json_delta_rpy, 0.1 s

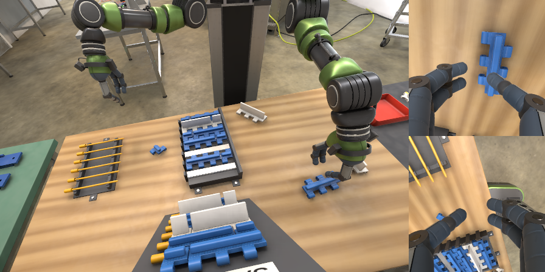R 329 -381 193, -9 -1 -100, -99 -13 9, 27, tips 0 -22 145, 12 21 146, -12 21 146. L 462 300 69, -8 -4 -100, 90 43 -9, 26, tips 0 22 145, 12 -21 146, -12 -21 147. Base. Camera 791 58 576, -61 -20 -77, -19 98 -10

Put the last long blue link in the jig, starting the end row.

{"left": {"position": {"x": 3.1, "y": 2.6, "z": -6.2}, "rotation": {"roll": -0.1, "pitch": -0.2, "yaw": 0.4}}}
